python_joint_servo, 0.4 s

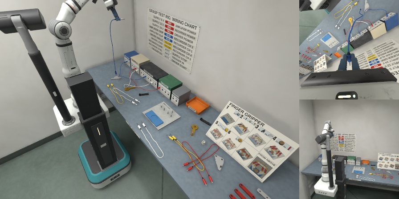R joints 76 -3 67 -14 101 39, 101 -391 658, -17 -30 -94, 87 -49 0, 13. Torso joints 519. Base. Camera -1013 105 1015, 60 -42 -68, -56 -83 1
arm.servo_j([1.333, -0.051, 1.165, -0.242, 1.757, 0.673])
arm.gripper.move(0.013)
torso.move(0.519)
base.move(0.000, 0.000, 0.000)

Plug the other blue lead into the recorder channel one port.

arm.servo_j([1.333, -0.052, 1.168, -0.243, 1.755, 0.674])
arm.gripper.move(0.000)
